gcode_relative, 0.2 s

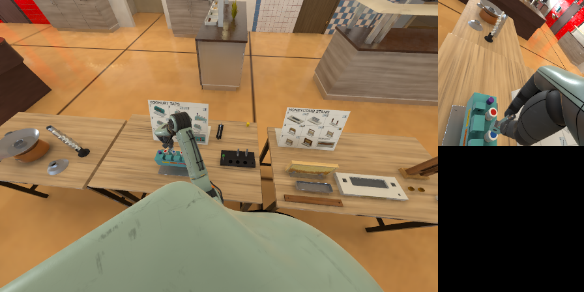R 131 590 257, -1 2 -100, -37 93 3, 0, tips 20 44 149, 22 68 150, 8 54 76, -14 52 67. Base. Head 53 55. Camera 73 58 902, 34 46 -82, 80 -60 0

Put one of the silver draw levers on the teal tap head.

G91 G1 X-19.0 Y5.4 Z-3.6 A0.1 B-0.1 C8.7 S0.0
